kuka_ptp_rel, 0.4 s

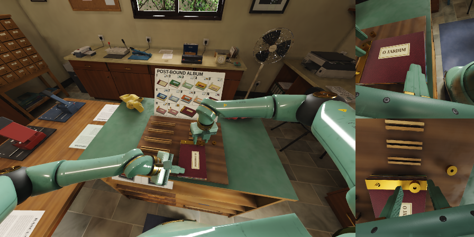R joints 85 36 -104 100 -126 86 40, 444 -165 64, 0 0 -100, 2 -100 0, 48. L joints 55 34 -92 116 -135 39 -50, 315 -47 56, 3 -77 -64, -84 33 -44, 0. Torso joints 408. Base. Head -7 46. Camera 123 -10 572, 69 -8 -72, -12 -99 0

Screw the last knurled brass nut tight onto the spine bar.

R: PTP_REL {A1 4.62, A2 -0.96, A3 -5.77, A4 0.28, A5 4.95, A6 -4.62, A7 -42.97}
